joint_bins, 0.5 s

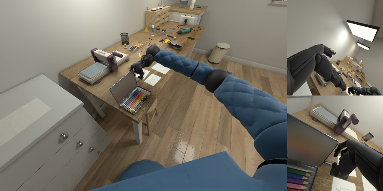R joints 81 24 -70 74 61 -60 17, 689 -86 40, -3 3 -100, 85 53 -1, 10, tips 17 28 107, 26 64 109, 6 44 75, -13 40 67. L joints 32 35 34 133 75 -75 65, 493 322 355, 44 -87 -24, -89 -38 -25, 96, tips 17 13 122, 29 -106 124, 6 -107 125, -18 -107 121. Torso joints 230. Camera 185 -16 465, 62 -14 -78, -22 -98 0

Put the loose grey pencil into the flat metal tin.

117 126 125 131 116 136 136 25 128 128 128 128 128 128 128 128 128 128 128 128 128 128 128 128 128 128 128 255 128 128 128 128 128 128 128 128 128 128 128 128 128
